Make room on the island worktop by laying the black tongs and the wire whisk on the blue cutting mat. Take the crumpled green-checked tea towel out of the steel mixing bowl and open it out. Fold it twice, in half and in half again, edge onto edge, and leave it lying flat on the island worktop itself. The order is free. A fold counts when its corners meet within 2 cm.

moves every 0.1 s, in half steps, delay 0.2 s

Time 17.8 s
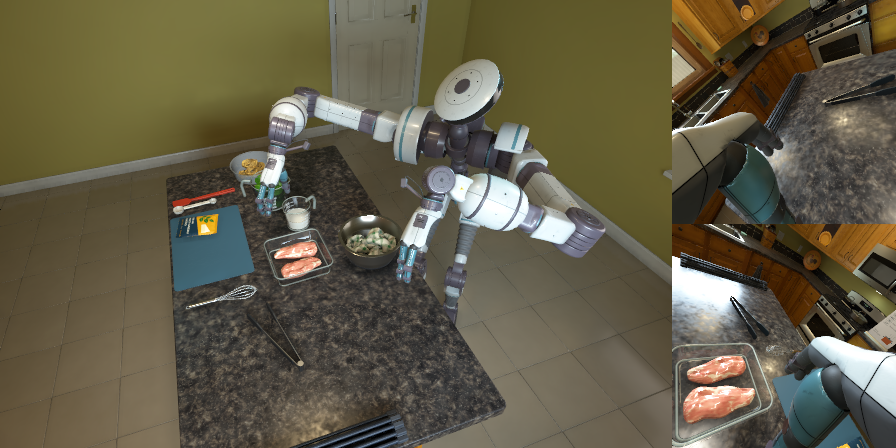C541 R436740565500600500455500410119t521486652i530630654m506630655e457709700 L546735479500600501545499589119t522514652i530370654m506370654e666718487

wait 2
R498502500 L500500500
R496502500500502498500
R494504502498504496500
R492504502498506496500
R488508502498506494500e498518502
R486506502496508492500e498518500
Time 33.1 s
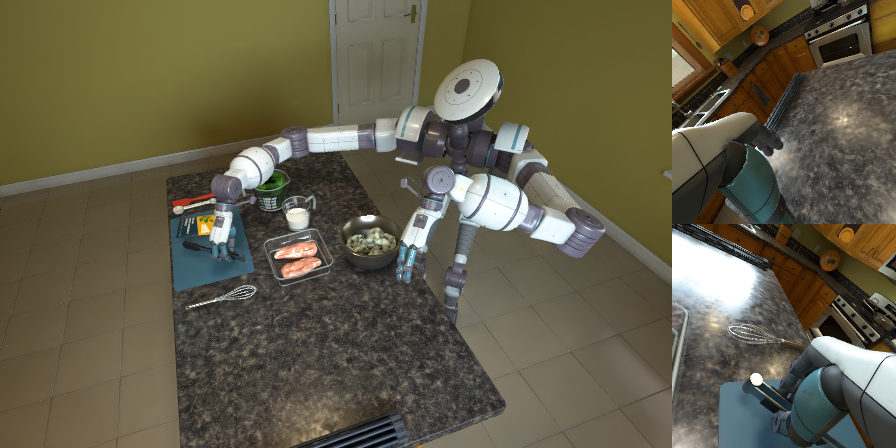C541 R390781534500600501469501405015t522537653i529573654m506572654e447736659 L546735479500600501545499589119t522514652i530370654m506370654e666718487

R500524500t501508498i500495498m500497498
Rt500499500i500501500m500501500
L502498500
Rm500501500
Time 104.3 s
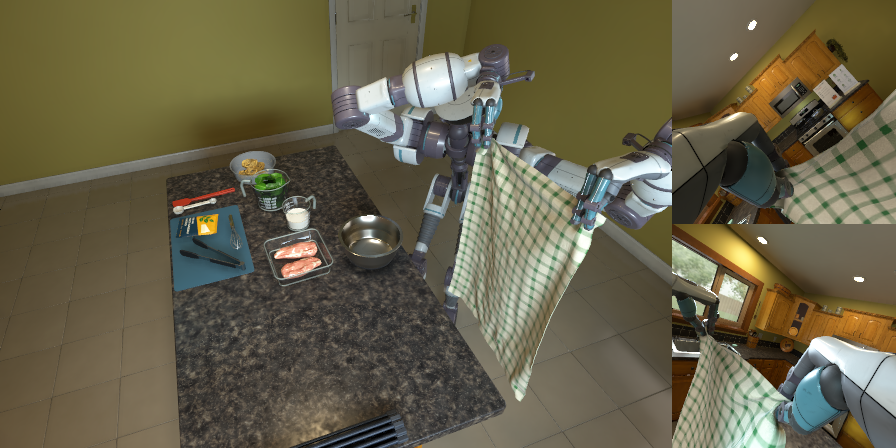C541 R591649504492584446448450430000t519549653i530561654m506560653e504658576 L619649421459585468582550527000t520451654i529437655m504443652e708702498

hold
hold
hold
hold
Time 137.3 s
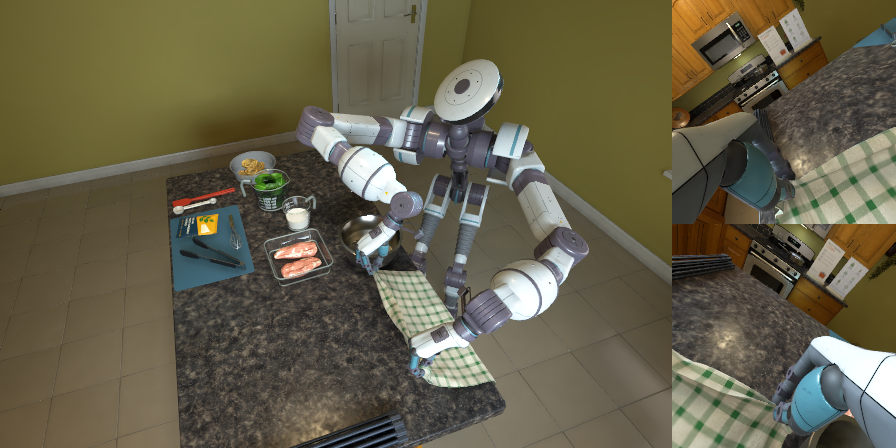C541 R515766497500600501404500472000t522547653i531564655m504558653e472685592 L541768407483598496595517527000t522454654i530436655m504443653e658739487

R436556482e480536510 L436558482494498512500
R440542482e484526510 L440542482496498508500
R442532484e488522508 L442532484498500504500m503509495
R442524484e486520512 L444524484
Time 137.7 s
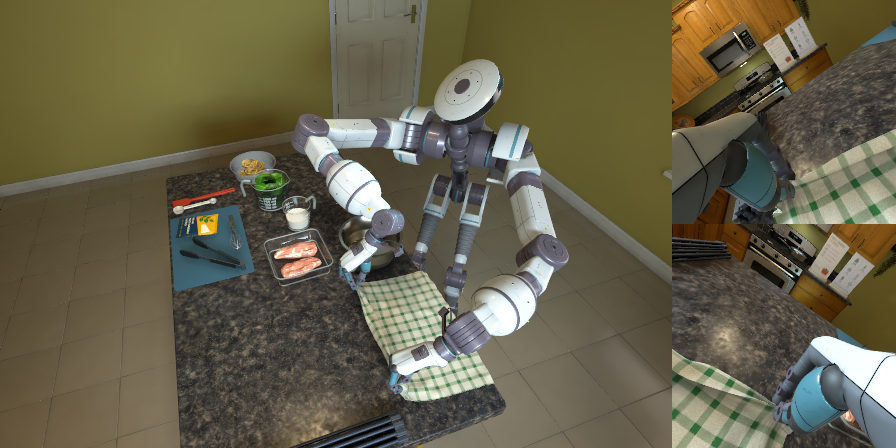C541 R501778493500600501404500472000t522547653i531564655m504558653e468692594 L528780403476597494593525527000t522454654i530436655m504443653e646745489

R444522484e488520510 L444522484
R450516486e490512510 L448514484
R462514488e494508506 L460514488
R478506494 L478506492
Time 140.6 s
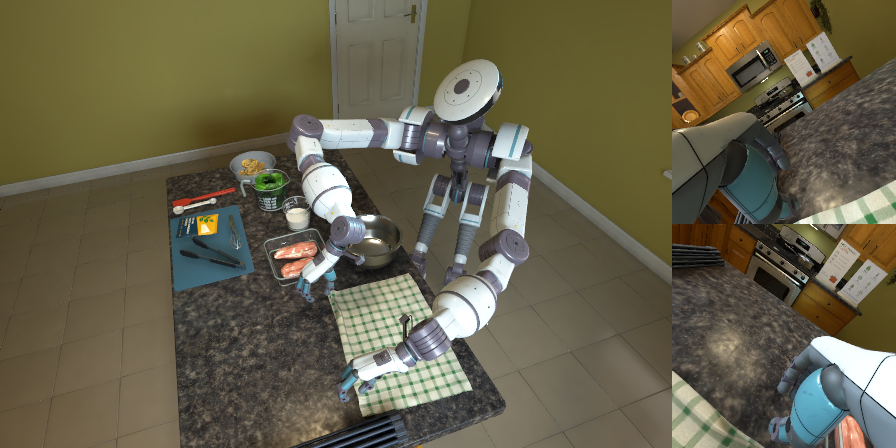C541 R476769482500600500408500461044t522526653i530590655m505590654e465692600 L504769402465592484585538537044t521474653i530410654m506410654e630741491

R516484476500470500500 L548482552512466494500
R512494478500468500500 L550492556512464492500
R518494474498462500500 L562496564514458492500
R526494466498456498500e496506504 L572496574516452492500t500501500
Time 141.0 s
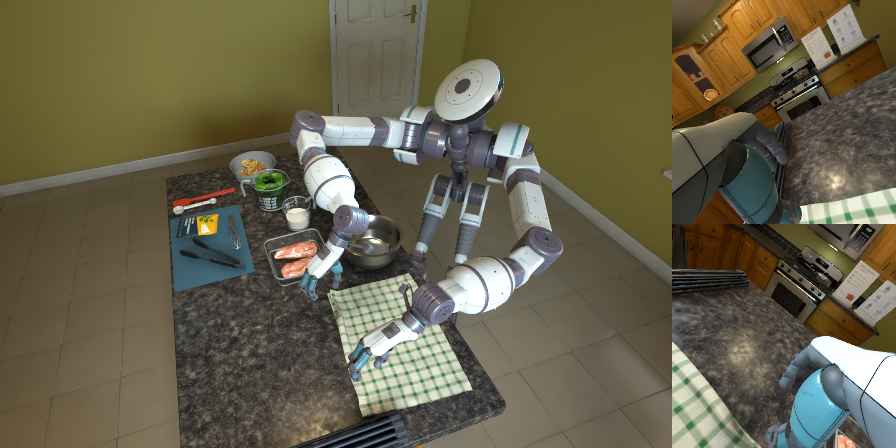C541 R480764477500600500416500446059t522519653i530598655m505598654e465691600 L513765411473595483577532555059t521481653i530402654m505402654e650736487

R528498462500452498500e500506496 L578500578516450490500
R530500458498452500500 L576500578518450488500
R528502458498452500500 L576500576518450488500
R528504460498452498500 L576502576518450488500e524482500
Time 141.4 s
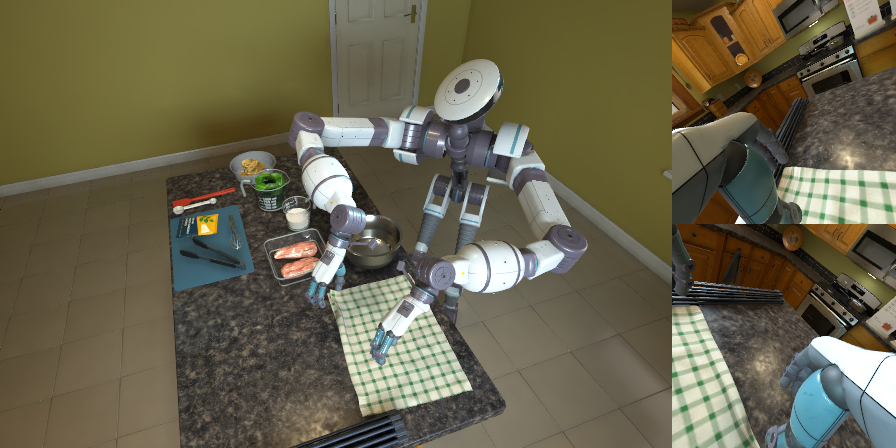C541 R485763470500600501437500422059t522518653i530598655m505598654e465693599 L529764427483597485555522580060t521482653i530402654m505402654e664734486

R528504460498454498500 L576502576518450486500e516480500
R528504462498454498500 L576504576518448486500e510484500
R526506464498452498500 L572512574518448488500e504494500
R522508466498454498500 L564524566514450490500e498502500
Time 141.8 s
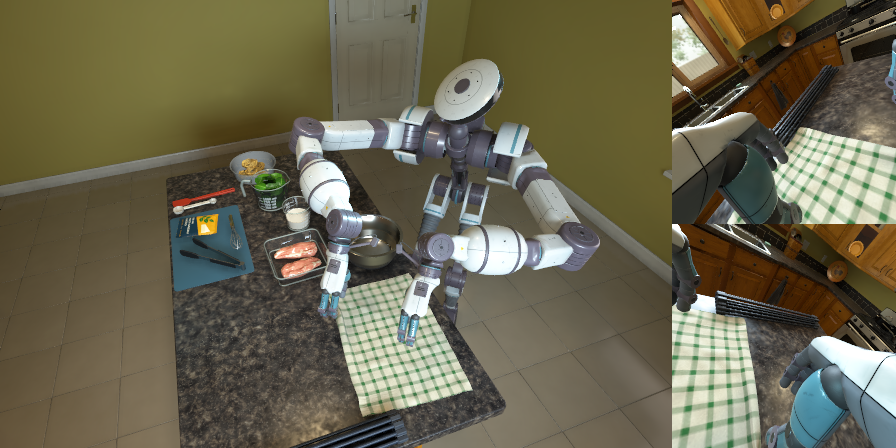C541 R492764461500600500472500404059t522518653i530598655m505598654e465697595 L547765445494600494519507598060t521482653i530402654m506402654e669731487

R524514462498458498500 L556540558510454492500e496514500
R526520458500464498500 L546552548506458494500e498506500
R528530458500466500500 L536548536504466496500e498490500
R528536458498466500500 L524534522504474496500e496476498
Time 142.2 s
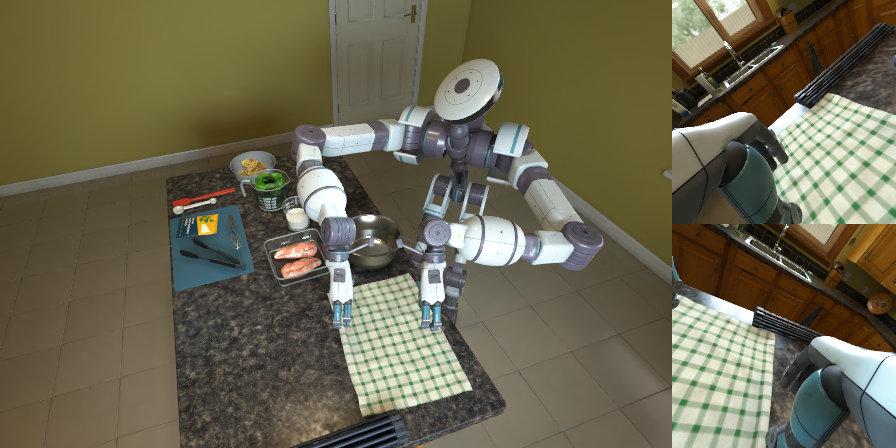C541 R497765454500600500499500400059t522518653i530598655m505598654e468704589 L559771457498600498489502599060t521482653i530402654m505402654e671733487

R522538466498470500500 L512520512504486496500e494482498
R516530474500476498500
R508514486
R504508496500496500500
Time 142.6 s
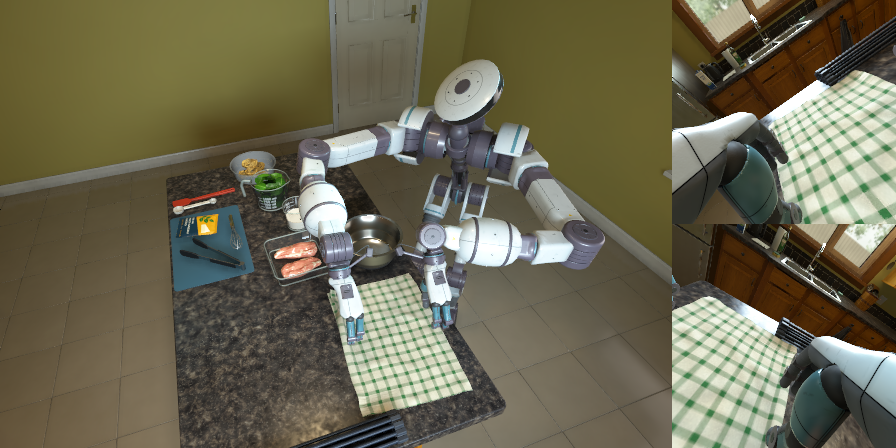C541 R502773446500600500522500402059t522518653i530598655m505598654e472712581 L563777461500600499474501597060t521482653i530402654m505402654e671730487

hold
L500498502
R500500500
hold
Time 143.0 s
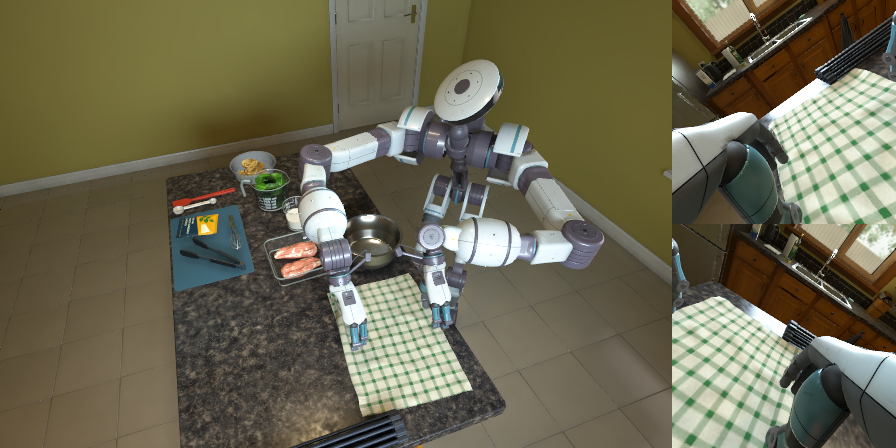C541 R503774445500600500526500403059t522518653i530598655m505598654e472713580 L563777461500600500474500597060t521482653i530402654m506402654e671730487

R500512500 L498512500
R498534502 L496530504
R498550502 L496542504
R498552500 L496544502
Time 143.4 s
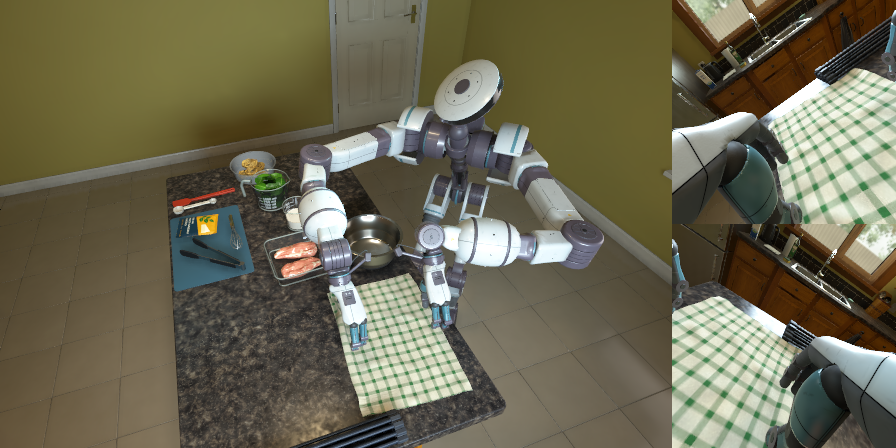C541 R503776445500600500526500403059t522518653i530598655m505598654e472715580 L563780461500600500474500597060t521482653i530402654m506402654e670731487

R498540498 L500536500
R500522500 L500522500500500502500
R502510500 L502510500
R502506502 L502506502
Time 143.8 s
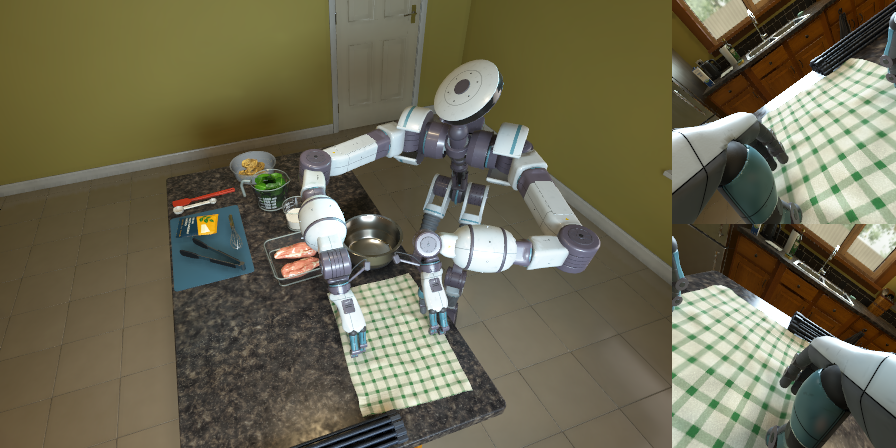C541 R502785445500600500526500403059t522518653i530598655m505598654e472720580 L562787461500600500474500597060t521482653i530402654m505402654e670736487

R500508500 L500508500
R498508500 L498508500
R500510500 L500508500
R500508500 L500508500
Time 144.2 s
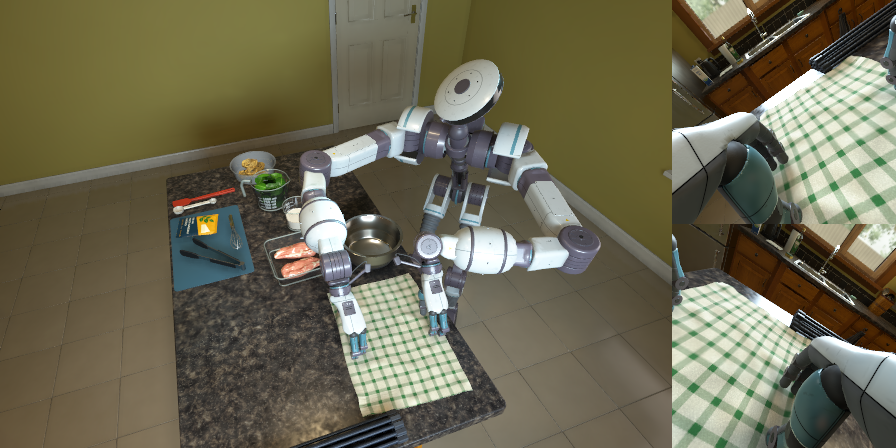C541 R502787445500600500526500403059t522518653i530598655m505598654e472720580 L562788462500600500474500597060t521482653i530402654m506402654e671737487

R500508500t500505500i500496500m500496500 Lt500496500i500503500m500503500
Rt500506500i500495500m500495500 Lt500495500i500505500m500505500
R500510500500498500500t500506500i500495500m500495500 L500504498t500495500
Rt500504500i500495500m500495500 L500506498t500496500i500505500m500505500
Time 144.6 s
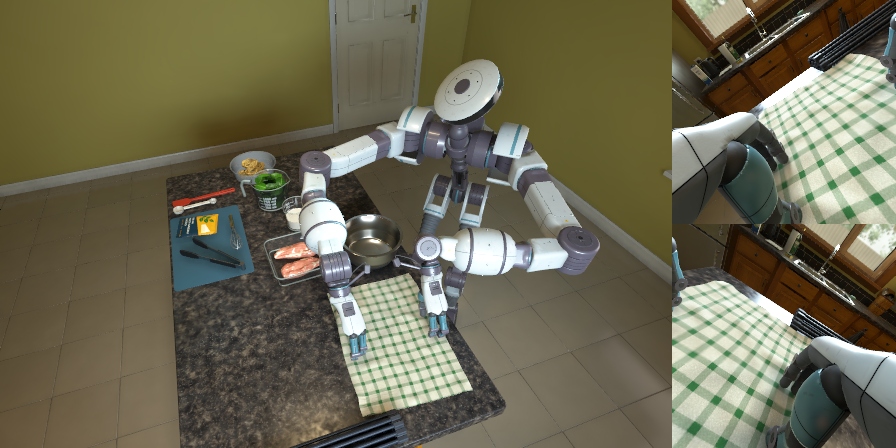C541 R502787445500600500526500403056t522520653i530597655m505596654e472721580 L562789462500600500474500597057t521481653i530404654m506403654e671737487

Rt500504500i500495500m500495500 L500506500t500496500i500504500m500505500
Ri500495500m500495500 Li500504500m500505500
R500512500t500504500i500494500m500495500 L500508500t500496500i500504500m500505500
Rt500504500m500495500 L500508498t500496500i500504500m500505500
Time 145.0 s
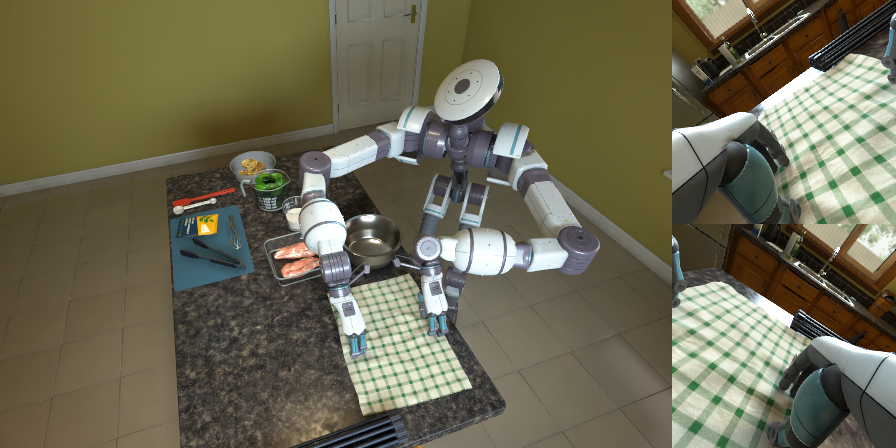C541 R502787445500600499526499404044t522526653i530591655m506589655e471721580 L562789462500600500474500597046t521476653i530410654m506410654e671737487

Rt500504500i500494500m500495500 Lt500495500i500504500m500504500
R498512500t500505500i500494500m500495500 Lt500495500i500504500m500504500
Rt500505500i500494500m500495500 Lt500495500i500504500m500504500
Rt500505500i500494500m500495500 L500510498t500495500i500504500m500504500
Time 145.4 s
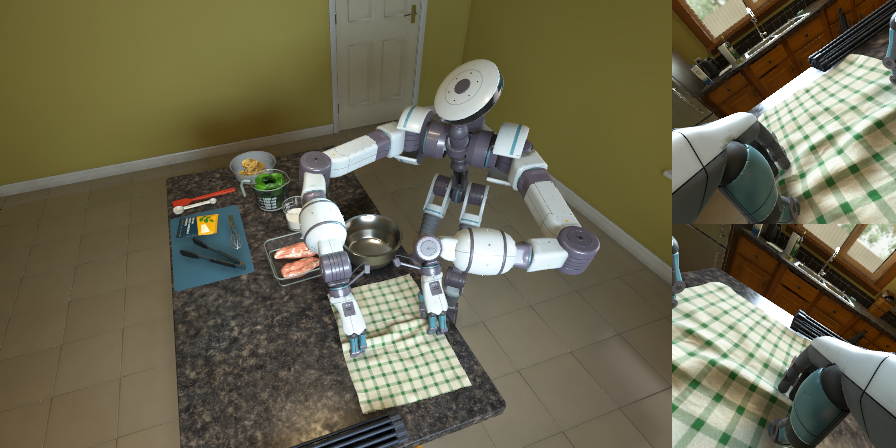C541 R503787445500600499526499404035t522529653i530586655m506583655e471722580 L562789462500600500474500597038t521473653i530415654m506415654e671737487

Rt500505500i500494500m500494500 Lt500494500i500505500m500504500
Rt500505500i500494500m500494500 Lt500494500i500505500m500504500
Rt500505500i500494500m500494500 L500508498t501494500i500505500m500504501
Rt499505500i500494500m500494500 Lt501494500i500505500m500504501
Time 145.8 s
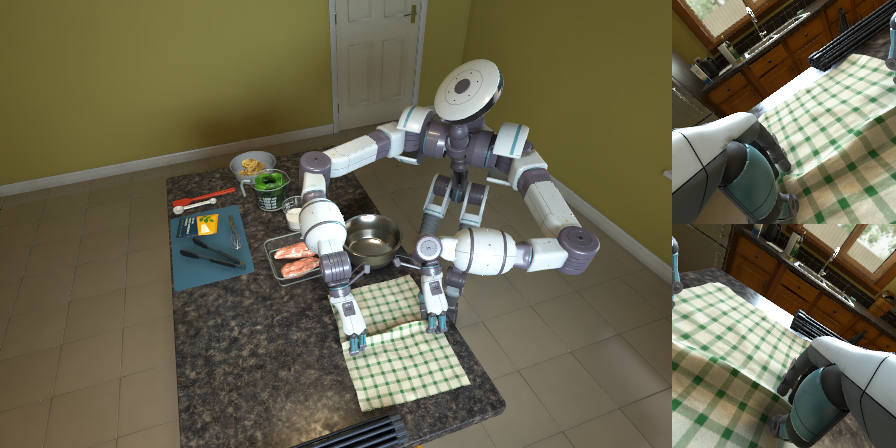C541 R502787445500600499526499404024t522534654i529580655m506577655e471722580 L562789462499600500474500597030t521469654i530420655m506419654e671737487

Rt499506500i500494500m500494500 Lt501494500i500505500m500505500
Rt500506500i500493500m500494500 L498510498t500494500i500505500m500505500
Rt500507499i500498499m500493499 Lt500494500i500505500m500505500
Rt500503499m500493499 Lt500493500i500505500m500505500
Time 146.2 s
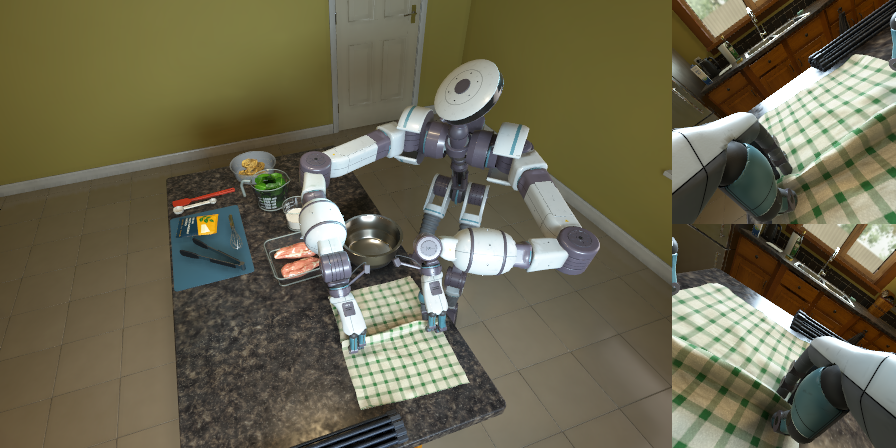C541 R503787445500600499526499404013t521539654i529574656m505570655e471721580 L562789462499600500474500597017t521463654i530426655m506425654e671737487

Rm500494499 Lt500493499i500506500m500505500
Rt500501499m500499499 L500508498t501497499i500506500m500505500
Rt501514496i500492498m501497498 Li500507499m500505500
R498512500t503528490i500484494m501493496 L500510498i500508499m500506500
